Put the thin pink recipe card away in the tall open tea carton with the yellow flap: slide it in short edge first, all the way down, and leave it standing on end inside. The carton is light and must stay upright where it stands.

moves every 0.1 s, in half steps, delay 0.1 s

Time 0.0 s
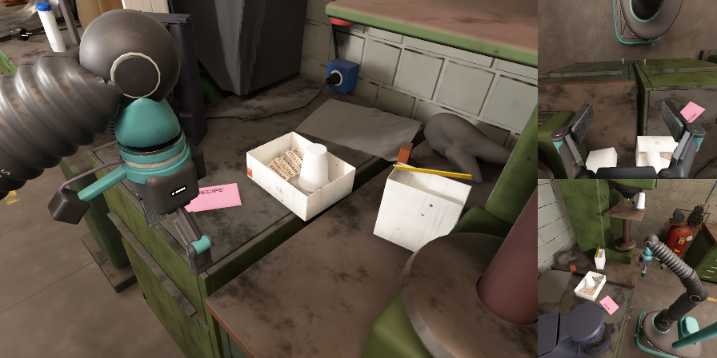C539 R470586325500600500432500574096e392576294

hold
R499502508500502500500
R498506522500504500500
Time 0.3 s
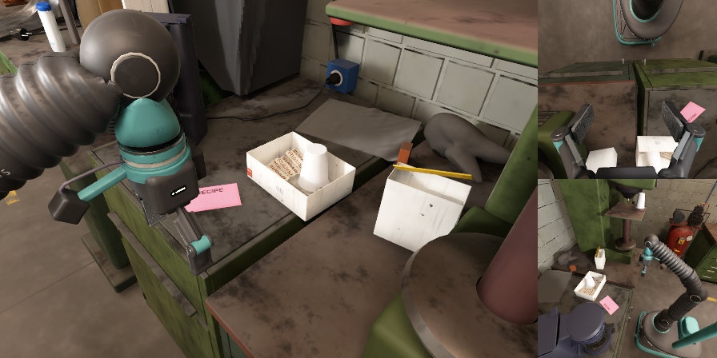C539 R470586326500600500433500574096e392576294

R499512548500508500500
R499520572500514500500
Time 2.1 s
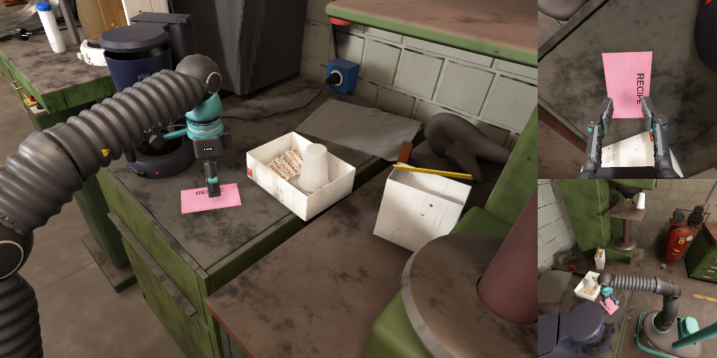C539 R469622399500600500479500598044e415580321

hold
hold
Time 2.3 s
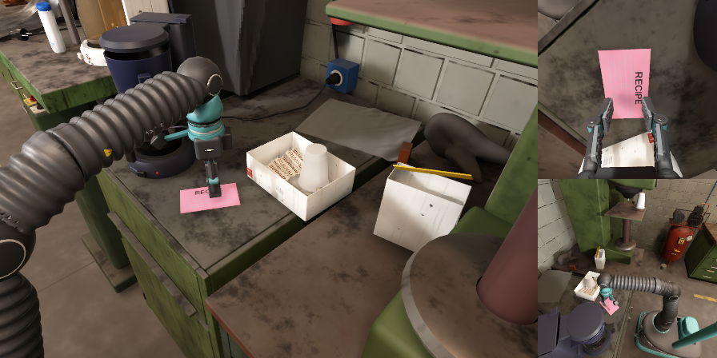C539 R469622399500600500479500598044e415580321

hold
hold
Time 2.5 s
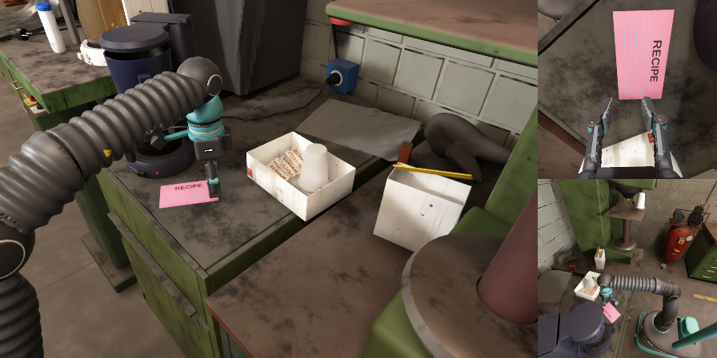C539 R469622399500600500479500598044e415580321

R490500503500492500500
R479502507500482500500
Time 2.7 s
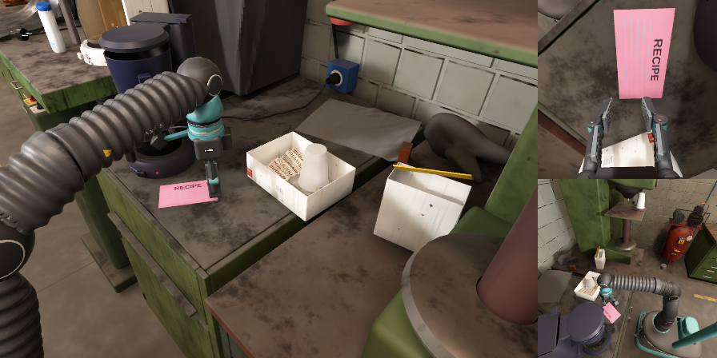C539 R468622399500600500477500597044e414580320

R471504510500474500500
R469508512500468500500
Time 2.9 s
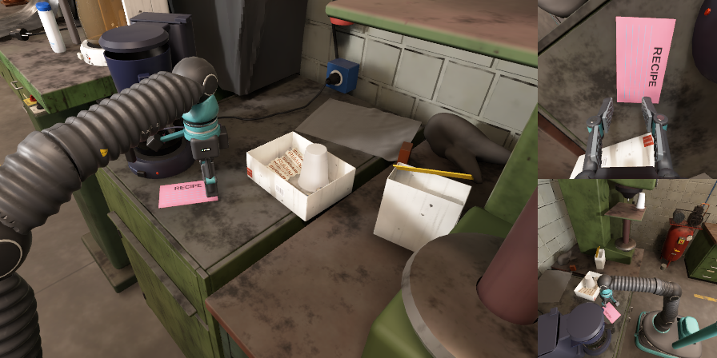C539 R465623400500600500468500595044e413579320

R467512512500464500500
R469518510500466500500
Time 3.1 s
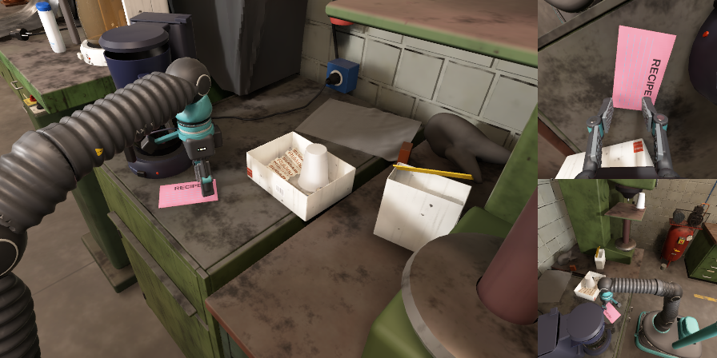C539 R462624402500600500456500590044e412579320

R477522506500480500500
R488526503500492502500
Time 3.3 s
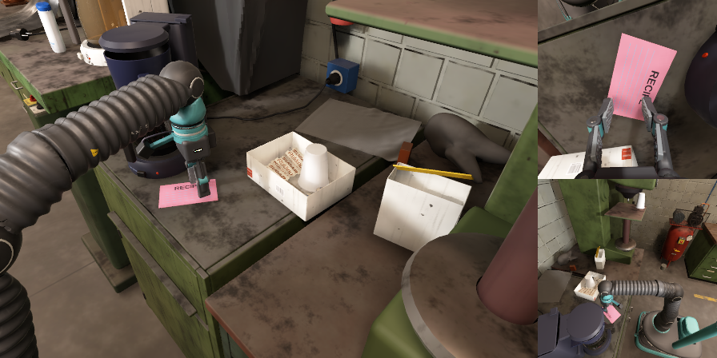C539 R459626402501600500449500586044e411579319

R496522502
R498516500
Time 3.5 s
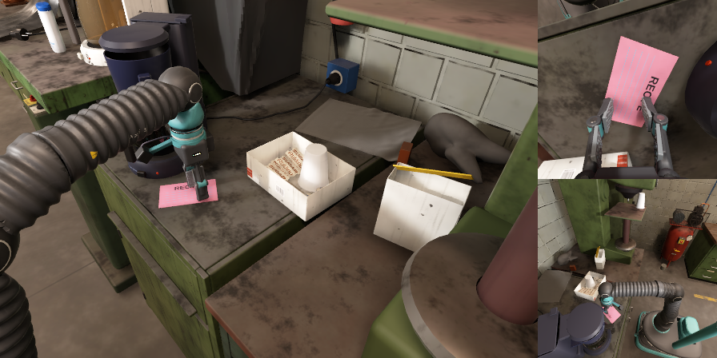C539 R459628403500600500448500585044e411579319

R496514494500496500500
R491514487500488500500
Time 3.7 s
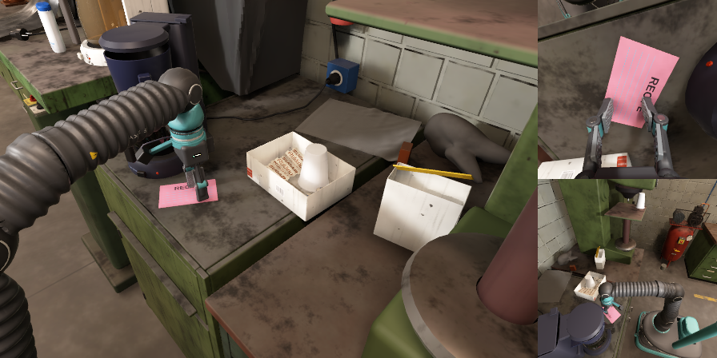C539 R458628402500600501447500585044e411578318

R484514475498478500500
R478514464498470502500
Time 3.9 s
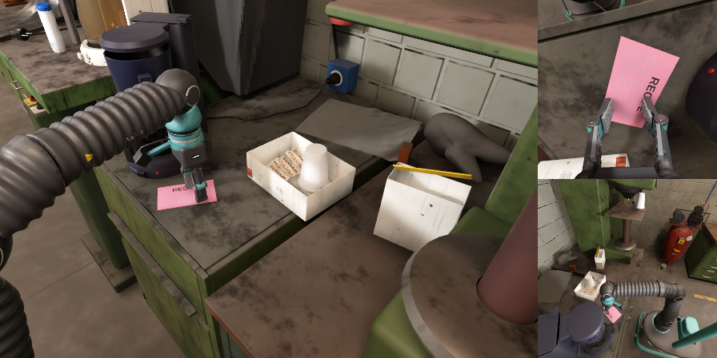C539 R457628400501600501441500581044e409578316

R475514458498464502500
R473514454498462500500
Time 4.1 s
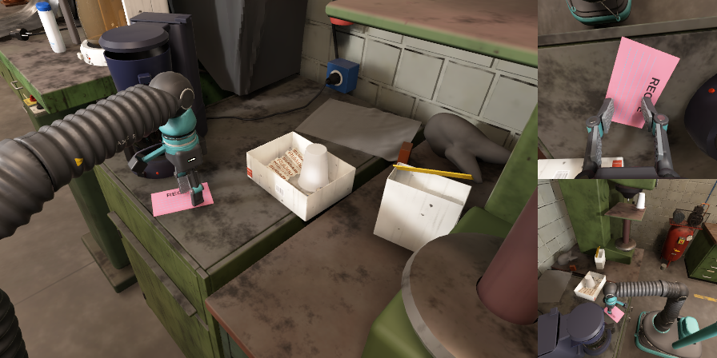C539 R455628396500600501431499573043e407577312

R471514454498462500500
R473514454498462500500
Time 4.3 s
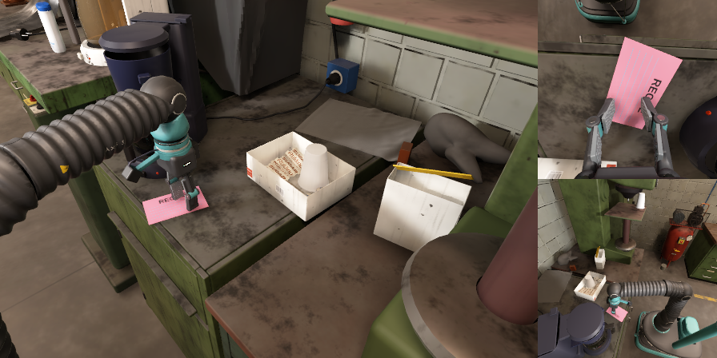C539 R452628392500600501422500563043e404576307

R475514456498462500500
R477514458498464500500
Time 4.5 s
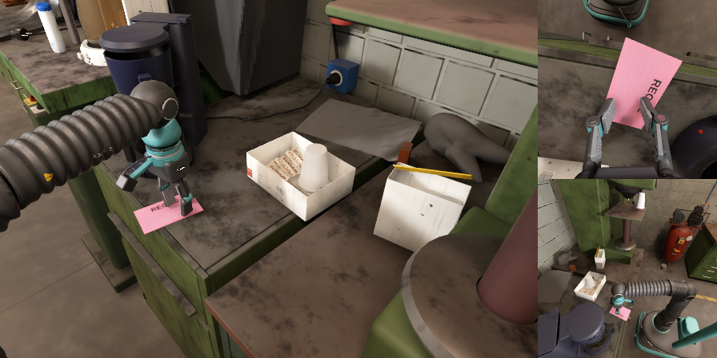C539 R449628387500600501414500552042e401576303

R482514469498474502500
R487512479498484502500
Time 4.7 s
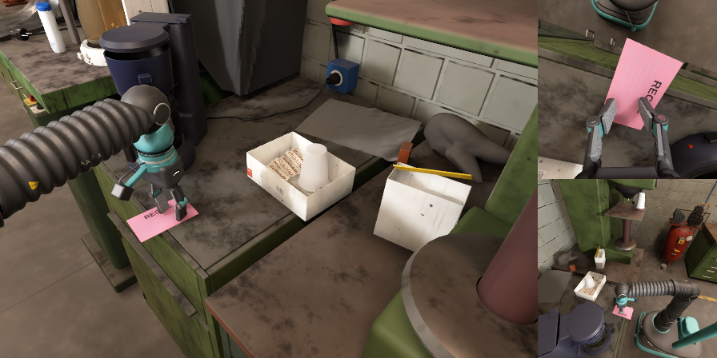C539 R447628383500600501409500542041e400576299

R493512487498492500500
hold
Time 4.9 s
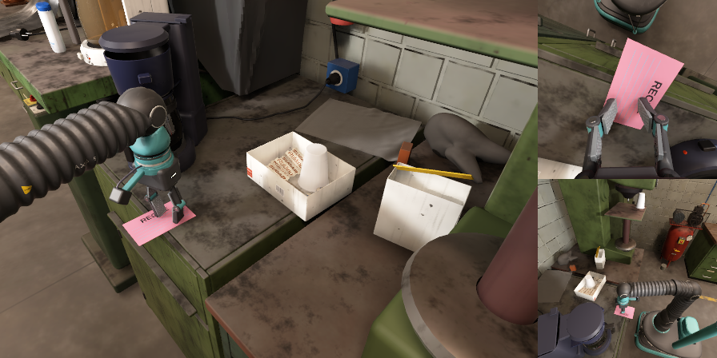C539 R446628383501600501408500539041e399575298

hold
R500510498498500502500
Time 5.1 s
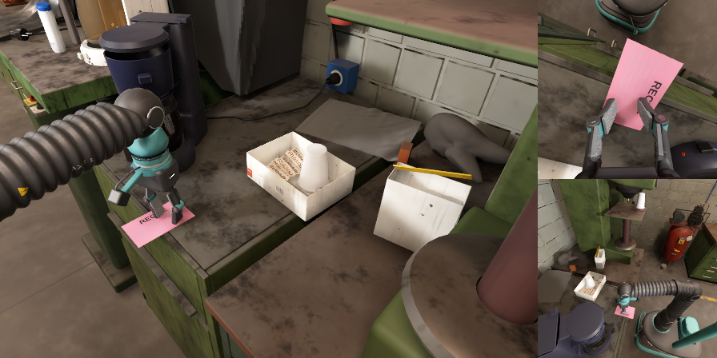C539 R446629382501600501408500539041e399575298

hold
hold
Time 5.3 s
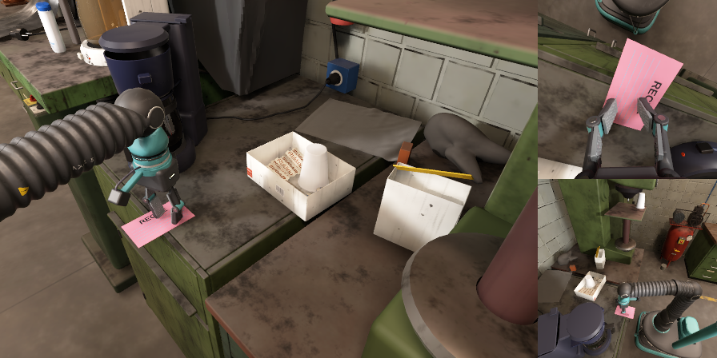C539 R446628382500600501408500539041e399575298

R510510505
R519510509
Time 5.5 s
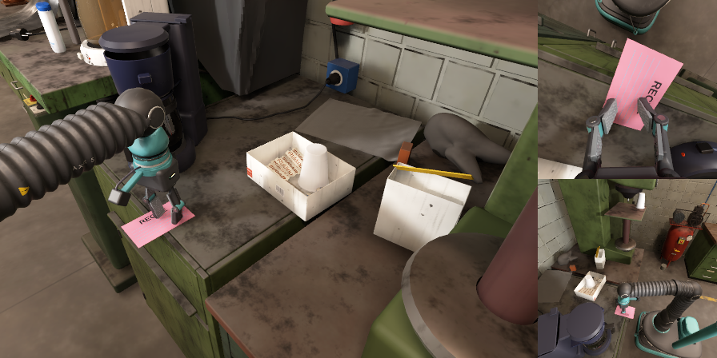C539 R447628383500600500408500539041e399575299

R525512512
R523512512
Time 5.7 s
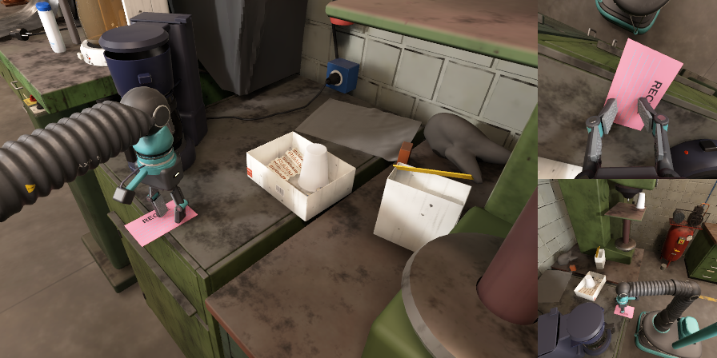C539 R449628384500600500408500539041e400576301

R515512509
R510512505
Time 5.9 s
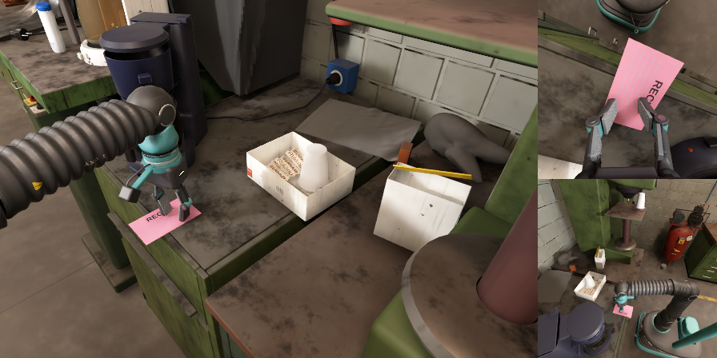C539 R450629385500600500408500539041e401576302

hold
hold
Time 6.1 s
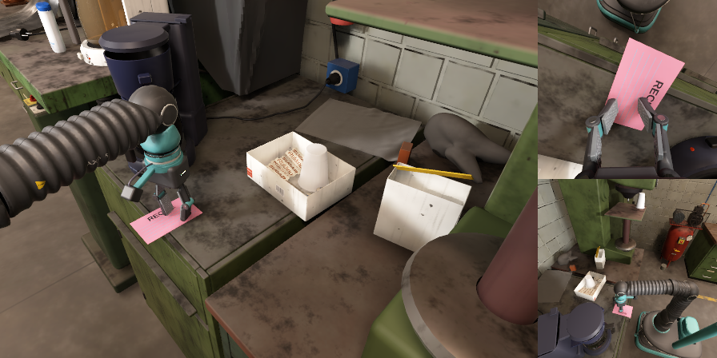C539 R451629385499600500408499539041e401576302

hold
R502502502500500498504
R500492500500502498513
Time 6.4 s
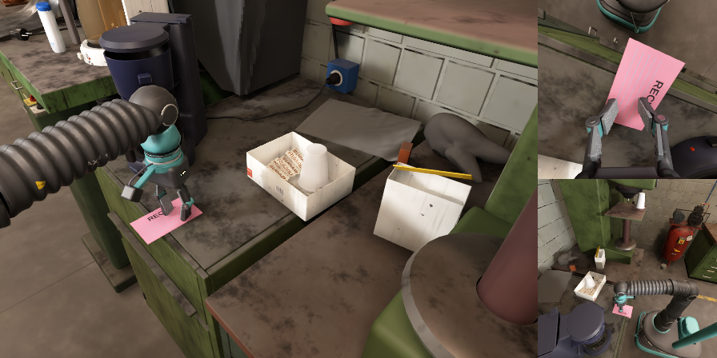C539 R451628385500600500408500539041e401576302

R492482493509508493500
R481474483517514487531
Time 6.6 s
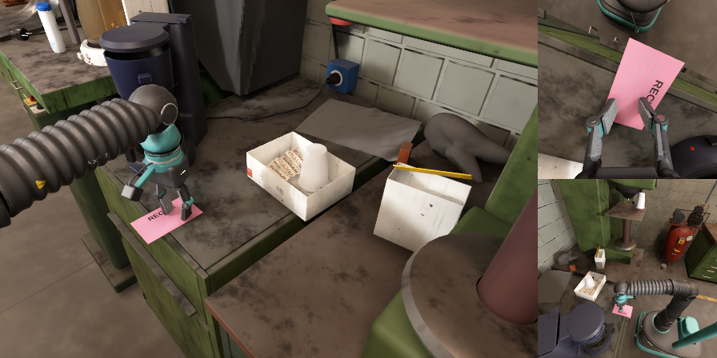C539 R450627384501600502409500541045e400576300

R470478474523518484500
R464488471525522482533
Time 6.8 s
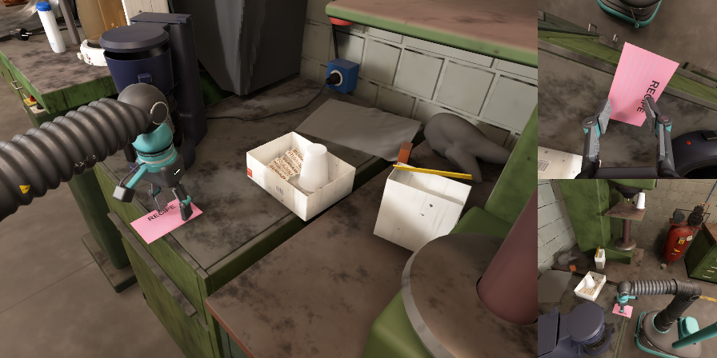C539 R448625382506600508411502545068e396576292

R460494469527522482500
R460498469527522482513
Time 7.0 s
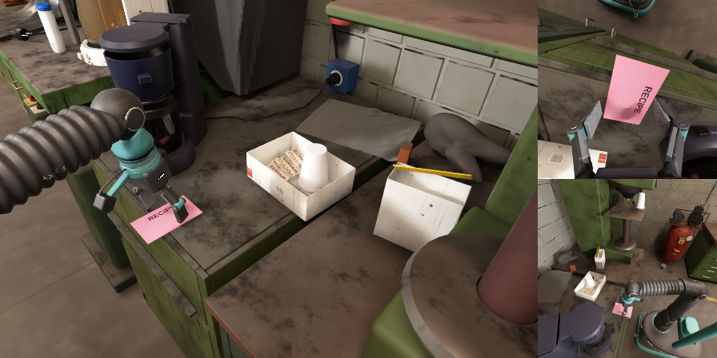C539 R444624379514598516415503552090e391577282

R460502469525522482500
R460506469525522482500
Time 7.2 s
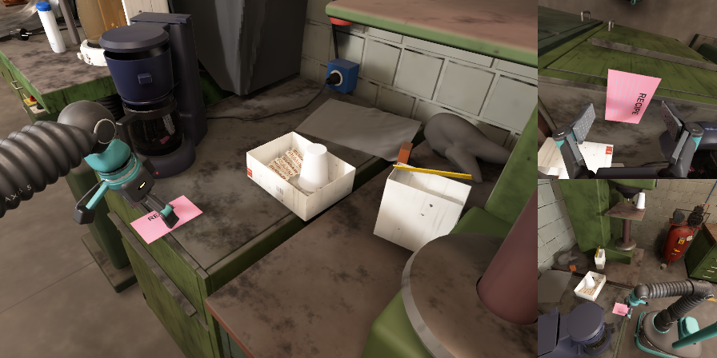C539 R440624376522595524420503559096e388579272

R464512471525522484500
R470518476523520486500
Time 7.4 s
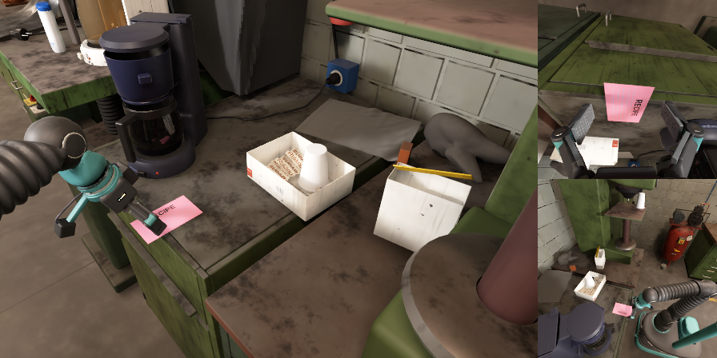C539 R435625372532589532426502568096e387582262

R481520487519514489500
R492518493513508493500
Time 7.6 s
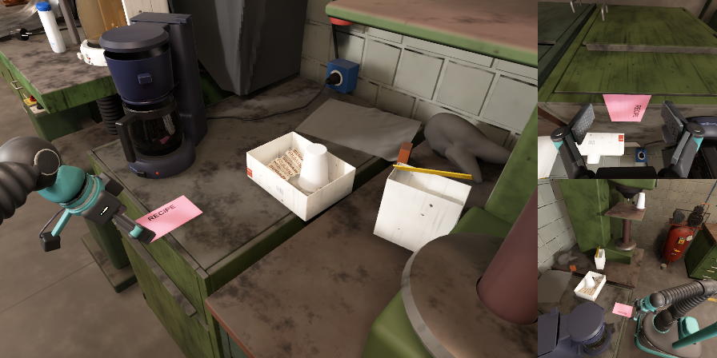C539 R432627371538585536430501572096e389584256

R498510498506504496500
hold
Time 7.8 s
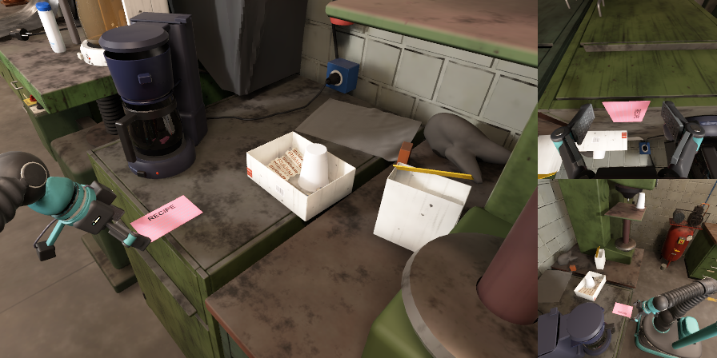C539 R432629370540584538432500573096e389585254

hold
R504508504
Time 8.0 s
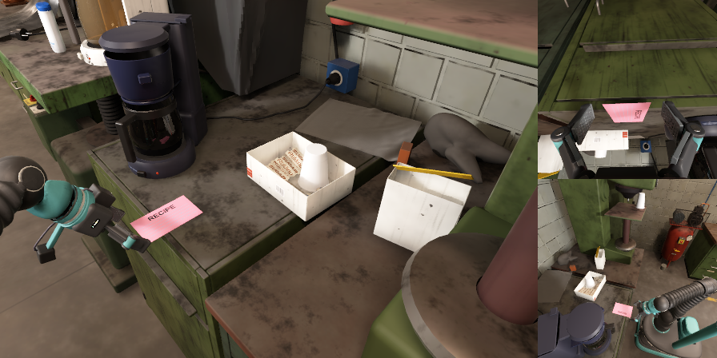C539 R432629370540583538432500573096e389585254

R510516507500500500490
R512520507
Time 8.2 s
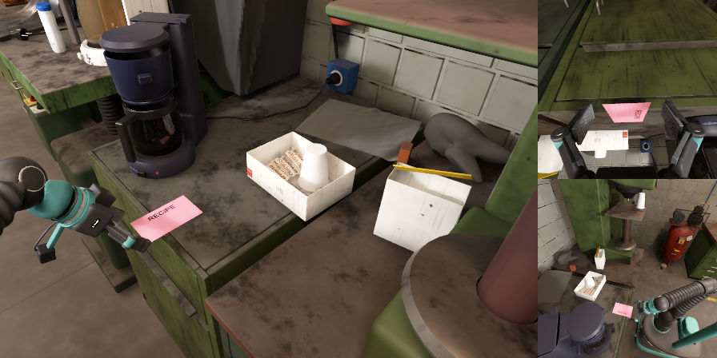C539 R433630371540583538432500573096e389585255

R510518507
R506512504
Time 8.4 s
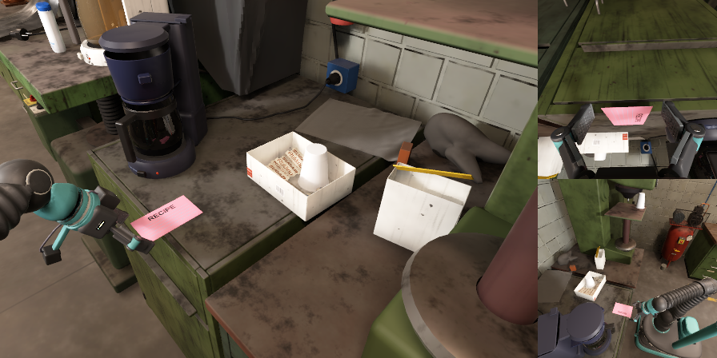C539 R434632372540583538432500573096e388584256

hold
hold
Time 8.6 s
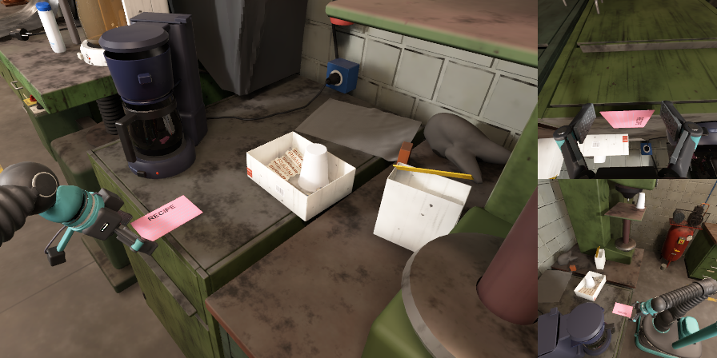C539 R434633372540583538432500573086e388584256

R500500500500500500485
hold
